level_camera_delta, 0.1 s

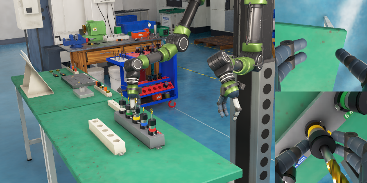R -51 652 1812, 6 98 21, 21 -22 95, 32, tips 0 -25 145, 12 24 146, -12 24 147. L 355 576 1459, 0 100 0, 44 0 -90, 44, tips 0 31 145, 12 -30 147, -12 -30 147. Base. Camera 781, -2 29 96, 100 6 0

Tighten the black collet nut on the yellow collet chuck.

R499500498499531502485t500513496i500491498m500490498 L500500501t500500500i500500500m500500500 B500500500
